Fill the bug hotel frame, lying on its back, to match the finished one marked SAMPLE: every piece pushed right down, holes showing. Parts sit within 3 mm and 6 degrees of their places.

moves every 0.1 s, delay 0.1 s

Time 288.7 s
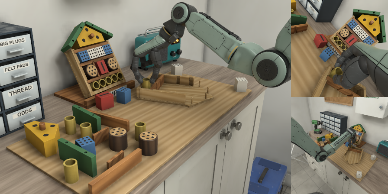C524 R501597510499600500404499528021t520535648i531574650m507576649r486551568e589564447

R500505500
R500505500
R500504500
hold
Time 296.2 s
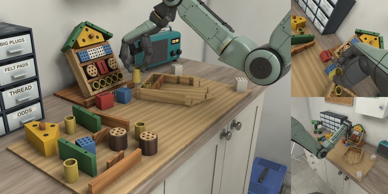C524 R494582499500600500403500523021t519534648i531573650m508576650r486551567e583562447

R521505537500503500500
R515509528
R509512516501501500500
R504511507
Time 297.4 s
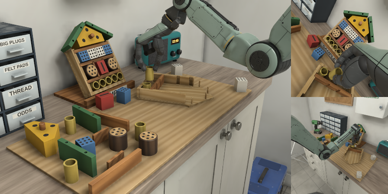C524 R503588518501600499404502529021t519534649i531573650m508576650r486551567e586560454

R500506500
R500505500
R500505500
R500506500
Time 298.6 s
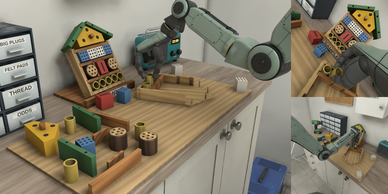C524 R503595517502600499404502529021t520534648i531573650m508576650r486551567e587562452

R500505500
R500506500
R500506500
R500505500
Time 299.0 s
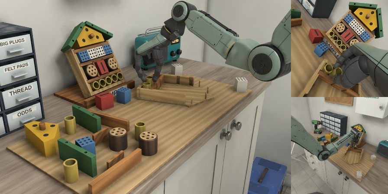C524 R503598517502600499404502529021t520534649i531573650m508576650r486551567e587562452

R500505500
hold
R500501500
hold
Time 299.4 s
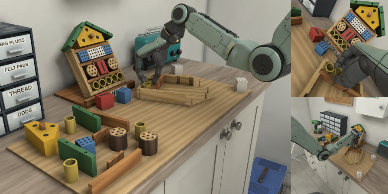C524 R503600517502600499404502529021t520534649i531573650m508576650r486551567e588562451

hold
Rt502515496i498493498m500493497
Rt500504499i500498499m500498499
Rt500499500i500501500m500501500
hold
Ri500501500m500501500
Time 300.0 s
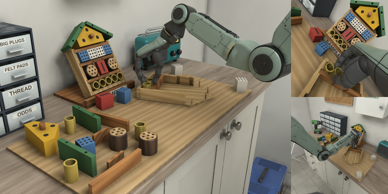C524 R503600517502600499404502529025t520532649i532574650m508577650r486551567e588562451

Rt500499500i500501500m500501500
Rt500497500i500504500m500504500
Rt500494500i499509500m500507500r500498505
Rt500496500m500505500r500499506
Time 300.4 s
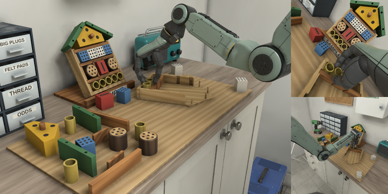C524 R503600517502600499404502529028t520531649i532576650m508579650r486551567e588562451

Rt500499500r500499506
R499497500m500501500r500499507
R499488499t500498500i500503500m500503500r500499506
R495480494i500503500r500499505
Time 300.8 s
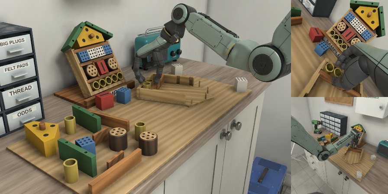C524 R503599517502600499404502529038t520528649i531584650m508584650r486549575e588562451

R485477481
R475481470m500501500
R468489463500499500500
R466496460
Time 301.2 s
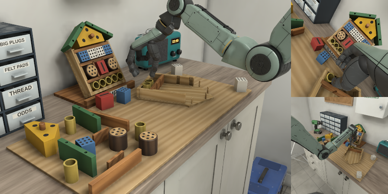C524 R497591510502600499404502529043t519525649i531587650m508587650r487548579e584562449

R466499459
R466500460500499501500
R466500460
R466500459500499501500
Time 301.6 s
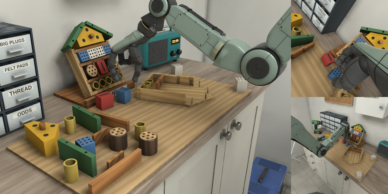C524 R480590489501600500404501527043t520525649i531587650m508587650r487548580e577561441

R466500459
R466500460500498501500
R466499460
R467500460
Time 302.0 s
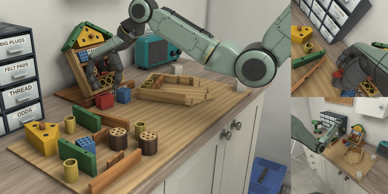C524 R467590472501600500403501526043t520525649i531587650m508587650r487548580e572560437

R467501460
R468503462500499501500
R472508467
R480513475
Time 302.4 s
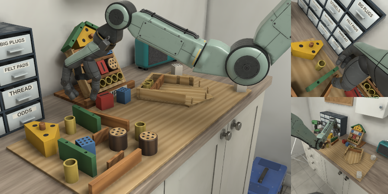C524 R452591453501600500403501525043t520525649i531587650m508587650r487548580e562555429

R489515486
R495514494
R499508499
hold
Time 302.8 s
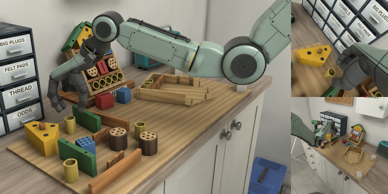C524 R447597446501600500403501525043t520525649i531587650m508587650r487548580e560555427

hold
R499506496
R499513493500499500500
R499514494
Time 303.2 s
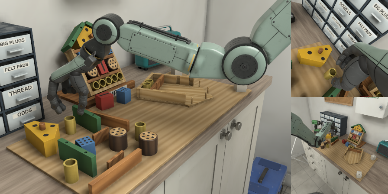C524 R447598446500600500403500525043t520525649i531587650m508587650r487548580e561555427

R499511497
R500506499
hold
hold
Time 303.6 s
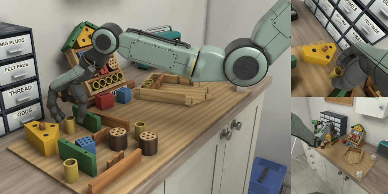C524 R447603444500600500403500524043t520525649i531587650m508587650r487548580e561555426

hold
Rt500504500i500496500m500496500
Rt500505500i500495500m500495500
R500500500t500505500i500495500m500495500
Rt500504500i500495500m500495500
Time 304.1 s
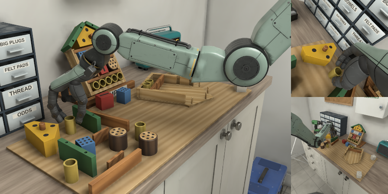C524 R447603444500600500403500524034t520530649i531582650m508583650r487548580e561555426

Rt500504500i500495500m500495500
Rt500504500i500495500m500495500
Rt500504500i500495500m500495500
Rt500499500i500497500m500495500
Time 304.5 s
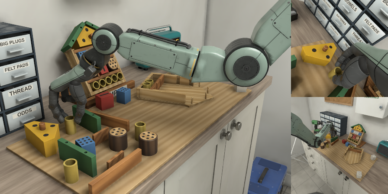C524 R447603444500600500403500524026t520533649i531578650m508578650r487548580e561555426

R500494500t500505499i500498499m500498499
R500484500t501514496i499494498m500495497r500500497
R500471500t502523493i498491497m500492496r500500496
R501459500t502523493i498490497m500491496
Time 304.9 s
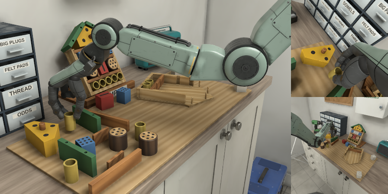C524 R447598444500600500403500524023t520534648i531576650m508576650r487548578e561555426

R507460509i498488497m499490496r500500497
R518472525r500500497
R526486538500501500500r500500497
R530495544r500501497
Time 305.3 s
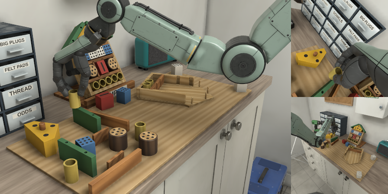C524 R453583454499600500403499524021t519535648i531576650m507576649r487548573e562555431

R532500544m500490496r500501497
R531500544
R531500543500501499500r500501497
R531500544
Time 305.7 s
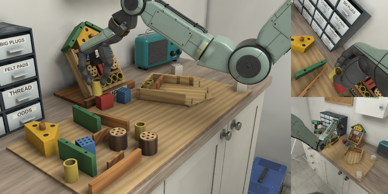C524 R465583471499600500403499525021t519535648i531576650m508575649r487550570e568558436

R531501544
R531500544500501499500r500502499
R531500544
R531500543
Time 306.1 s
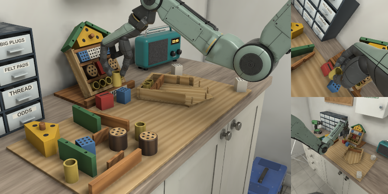C524 R478583491500600500403500526021t519535648i531576650m508575649r486551568e574559444

R531500543500501500500
R530499544
R531500544500501499500
R531500543
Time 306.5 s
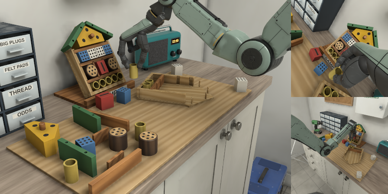C524 R493583514500600500404500527021t519535648i531576650m508575649r486552568e580558455

R531501543
R530501543501501500500
R528505539
R524510533
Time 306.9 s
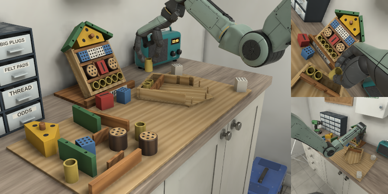C524 R504584531500600500404500528021t519535648i531576650m508575649r486552568e583555462

R517514524
R509516513
R503512504
hold
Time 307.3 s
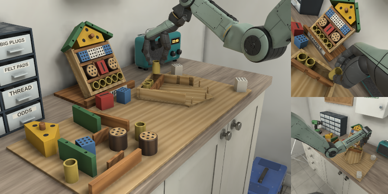C524 R510590540500600500404500528021t519535648i531576650m508575649r486552568e586554467

R500500500
hold
R500500500
R500501500499500501500t504522494i498488496
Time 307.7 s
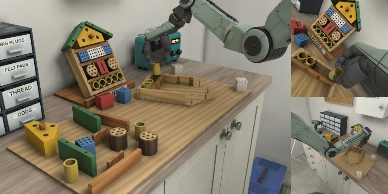C524 R510590540500600500404500528021t519535648i531576650m508575649r486552568e586554467

R500502500497499503500
R501503501497499503500
R501504501
R500505500
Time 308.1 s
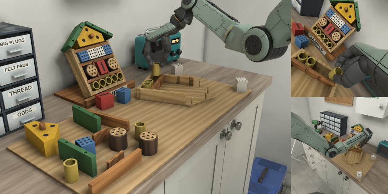C524 R510591540497600497404498527021t520535649i531576650m508575649r486552568e587554467

R499506499
R500506500
R501505501
R501505501
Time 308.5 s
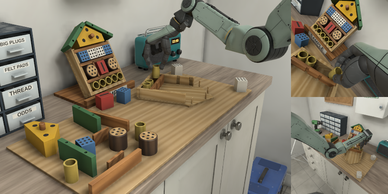C524 R510594540497600497404498527021t520535649i531576650m508575649r486552568e587554467

R500506501
R500506501
R500505500
R500505500
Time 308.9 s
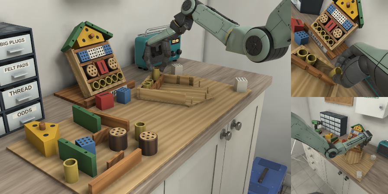C524 R510596541497600497404498527021t520535649i531576650m508575649r486552568e587554467

R500505500
R500505500
R500506500
R500505500
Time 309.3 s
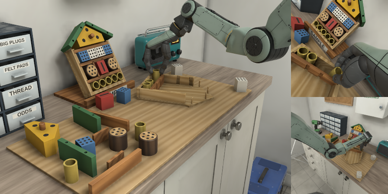C524 R510599541497600497404498527021t520535649i531576650m508575649r486552568e587554467

hold
R500501500
hold
hold
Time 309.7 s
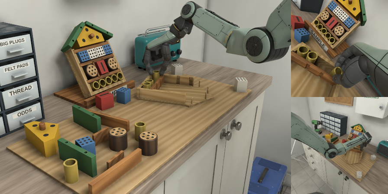C524 R510600541497600497404498527021t520535649i531576650m508575649r486552568e588554467

Rt501515496i499491497m500494498
Rt500504499i500497499m500498499
Rt500499500i500501500m500501500
hold
Ri499501500m500501500
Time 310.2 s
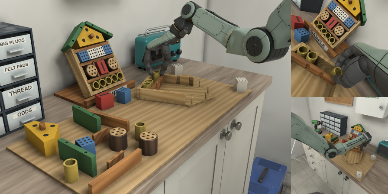C524 R510600541497600497404498527024t520534649i531577650m508576650r486552568e588554467

Rt501500500i500501500m500501500
Rt500497500i500503500m500503500
Rt500493500i500507500m500507500r500498504
Rt500494500m500506500r500499506
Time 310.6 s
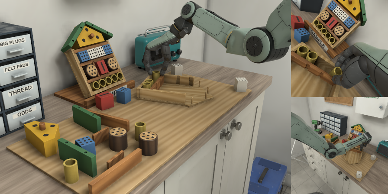C524 R510600541497600497404498527027t520533649i531579650m508578650r486552568e588554467

Rt500498500i500503500r500499506
Rr500499506
Rr500498505
R500497499t500503500i500496500m500498500r500498505
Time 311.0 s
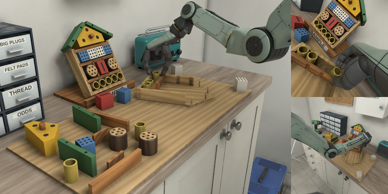C524 R510600541497600497404498527037t520528649i531584650m508584650r487550575e588554467

R499488498i500498500m500499500
R496481494500498500500t500508499i500495499m500496499r500499500
R487478481500494500500t500501500i500498500m501499500r500500501
R479481467500491500500t500504499i500497499m500498499r500501500
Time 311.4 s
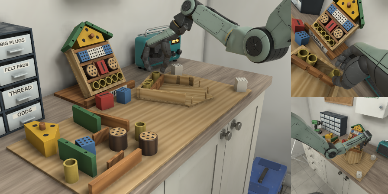C524 R510595540497600497403498526031t520532649i531581650m508582650r487548579e587554467

R474488459500488499500t500498500i500501500m500499500r500500501
R471495455500485499500i500501500
R470499455500484500500
R471500456500483500500
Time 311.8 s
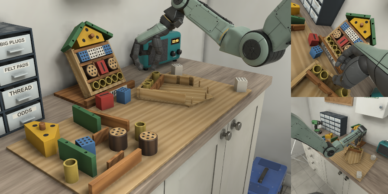C524 R499590522498600497400498508029t520533648i531580650m508580649r487548580e583555462

R471500456500482500500
R470500455500481500500
R471500455500481500500
R471499455500481500500
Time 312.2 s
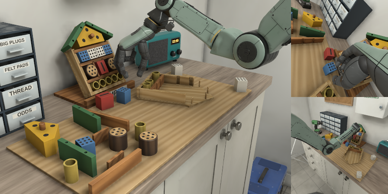C524 R486590499499600498403499477029t520532648i531580650m508580649r487548580e574554456

R471500455500481500500
R471500456500482500500
R471500455500482500500
R471500455500483500500
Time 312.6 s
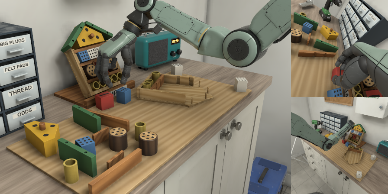C524 R475590482500600499412500453029t520532648i531580650m508580649r487548580e567552452

R471499456500484501500
R472500457500486501500
R476504462500489500500
R481507469500491501500
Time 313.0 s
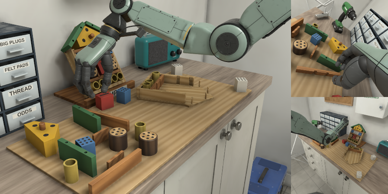C524 R462590461500600500426500433029t520532648i531580650m508580649r487548580e557546447

R487511481500494501500
R494512491
R498507497
hold
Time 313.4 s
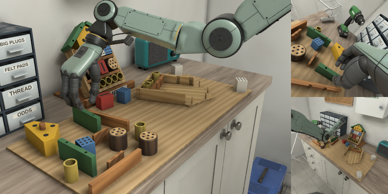C524 R457594451501600500432501426029t520532648i531580650m508580649r487548580e552543444

hold
R501510500
R501520500
R500522500
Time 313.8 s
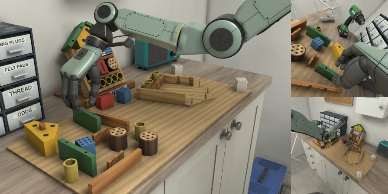C524 R457596451500600500432500426029t520532648i531580650m508580649r487548580e552544444

R500518500
R500510500
hold
hold
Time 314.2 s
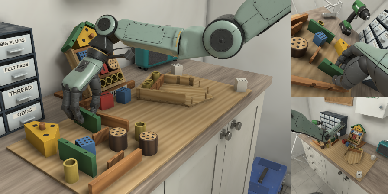C524 R457604451500600500432500426029t520532648i531580650m508580649r487548580e552544444

R501500500
Rt500501500i500498500
Rt500504500i500495500m500496500
hold
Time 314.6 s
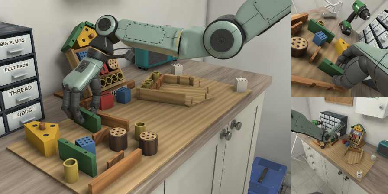C524 R457604451500600500432500426028t520532648i531579650m508580649r487548580e553544444

Rt500504500i500495500m500496500
Rt500503500i500495500m500496500
Rt499503500i500495500m500496500
Rt499503500i500495500m500496500
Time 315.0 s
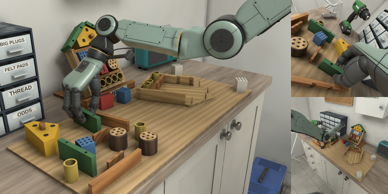C524 R457604451500600500432500426019t520537648i531573650m508575649r487548580e553544444

Rt500503500i500495500m500496500
Rt500504501i500494500m500496501
Rt500499500i500500499m500496500
Rm500495500
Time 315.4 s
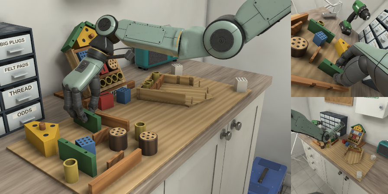C524 R457604451500600500432500426012t519539649i531569651m508570650r487548580e553544444

Rt500506498i499496499m500499499
Rt501514497i499492499m500497498r500501497
Rt502520495i498489498m500495497r500500496
Rt502521494i498489496m500492496
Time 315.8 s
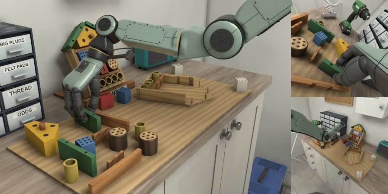C524 R457604451500600500432500426010t519540649i531568651m508569650r487549578e553544444

Ri498489496r500500496
R500498500
R500489500r500500497
R501479500t503519494i497489496r500501497
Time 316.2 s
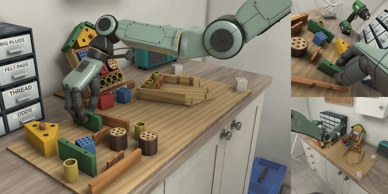C524 R457604451500600500432500426009t519540649i532567651m509569650r487549574e553544444

R506467503500502500500
R513460506500505500500r500501497
R522467511500509500500
R531479514499513500500r500501497
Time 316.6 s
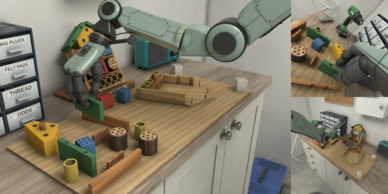C524 R461589453499600501428500430009t519540649i531567651m509569650r487550570e558548444

R537488517499516500500
R541494520500520499500
R545499522500524499500r500501499
R547500522499527499500
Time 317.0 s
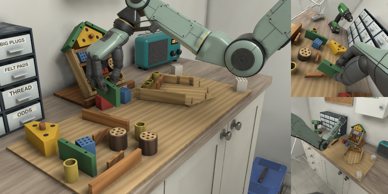C524 R477584462499600500412499453009t519540649i531567651m509569650r487551568e574560441

R547500522499528499500
R546501522500528499500
R545501521500528499500
R545501521500528499500
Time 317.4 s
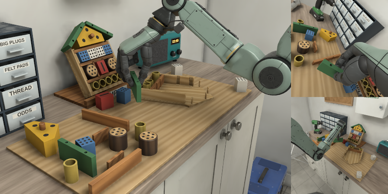C524 R498584472499600499400499493009t519540649i531567651m509569650r486551567e592568435

R545501521500528499500
R546501522500528499500
R547500523500528499500
R547500523501528499500t504519494i498488495
